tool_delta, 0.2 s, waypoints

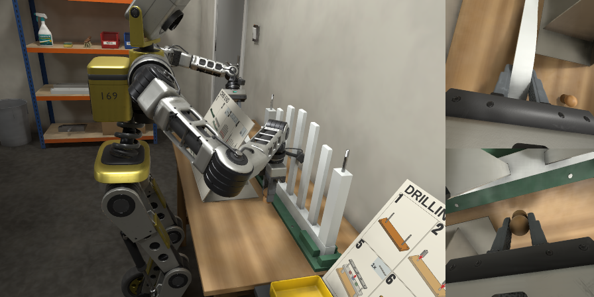R 168 527 834, 1 100 0, 21 0 -98, 29. L 85 472 1407, 13 82 -56, -97 0 -22, 28. Base. Camera 588, 2 41 91, 100 -5 0

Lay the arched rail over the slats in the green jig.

R500500461500499501472 L523500467500500500472 B500500500
